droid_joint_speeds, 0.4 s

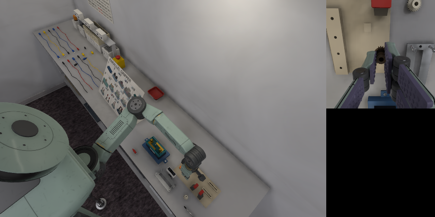R joints -11 107 85 107 73 90 -1, 561 -331 101, 0 0 -100, -99 11 0, 10. Torso joints 612. Base. Camera 232 -424 1094, 45 39 -81, 68 -73 3

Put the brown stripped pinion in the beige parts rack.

[0.03, -0.15, 0.23, 0.07, 0.22, -0.18, -0.05, 1.00, 0.000, 0.000, 0.000, 0.000]
